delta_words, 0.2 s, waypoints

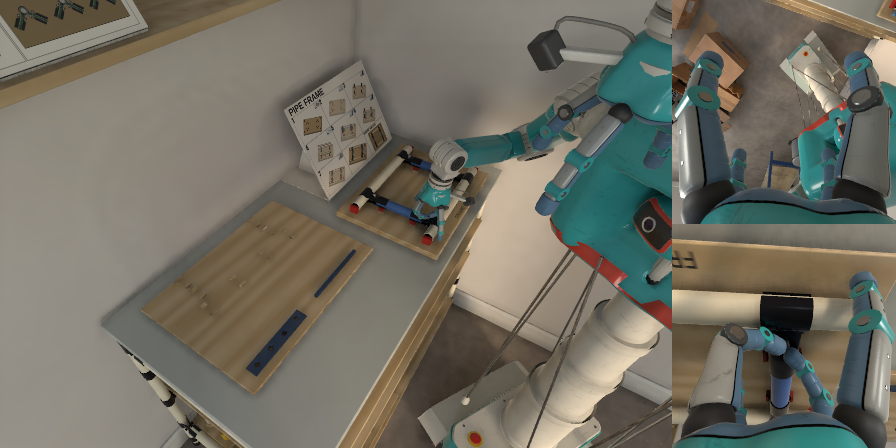R 261 767 813, -6 100 4, -96 -5 -26, 3, tips 0 -7 111, 76 0 122, 0 9 112, -79 0 121. L 248 225 291, 0 100 0, -45 0 89, 126, tips 0 73 123, 73 0 123, 0 -73 123, -73 0 123. Base. Camera 1616, 0 70 72, 100 0 0

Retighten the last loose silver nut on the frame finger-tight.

R up 3 away 1 tipaway 3 ccw 44 tipright 2 open 13t500493500i511500494m500506500r490500494 L right 0 tipaway 0 B500500500
